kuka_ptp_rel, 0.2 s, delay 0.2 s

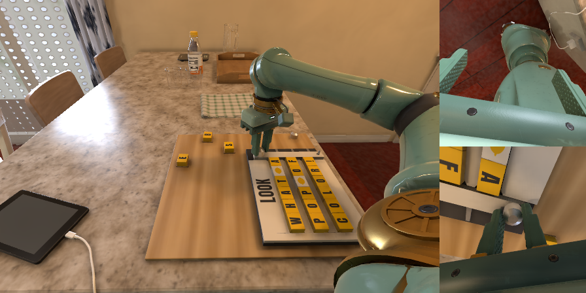R joints 62 85 -43 109 133 -123 80, 404 -468 60, 0 0 -100, 25 97 0, 24. L joints 148 46 -86 113 -96 140 -156, 319 189 315, 0 0 -100, 0 -100 0, 110. Torso joints 274. Base. Head -45 36. Camera 153 -62 405, 57 -57 -59, -71 -71 0

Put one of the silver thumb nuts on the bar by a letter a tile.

R: PTP_REL {A1 0.79, A2 0.11, A3 -0.91, A4 -0.08, A5 -0.12, A6 0.29, A7 21.81}
R: GRIP(19.2)
L: PTP_REL {A1 0.00, A2 -0.08, A3 0.03, A4 -0.02, A5 0.03, A6 -0.01, A7 0.07}
